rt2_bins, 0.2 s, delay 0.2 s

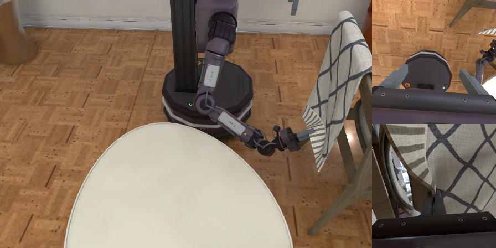R 472 -487 412, 85 5 53, -53 -2 85, 3. L 372 -49 756, 0 0 -100, 0 -100 0, 110. Camera 87 -1521 1489, -10 69 -71, 99 11 -3

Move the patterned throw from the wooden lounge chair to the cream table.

0 121 121 145 126 156 134 255 128 128 128 128 128 128 0
